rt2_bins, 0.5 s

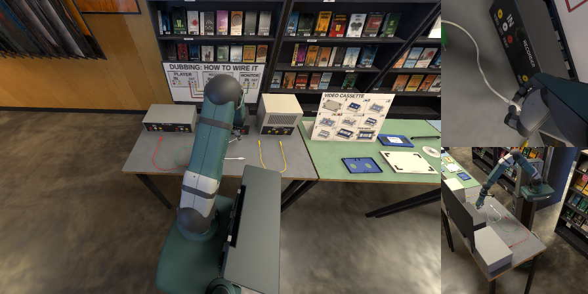R 14 -537 46, -37 13 -92, 45 -84 -30, 1, tips 18 34 106, 19 56 108, 6 45 63. Base. Head -75 52. Camera -40 100 750, 17 -60 -78, -96 -27 0

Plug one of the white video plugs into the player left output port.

0 136 129 133 147 139 174 254 128 128 128 128 128 128 128 128 128 128 128 128 128 128
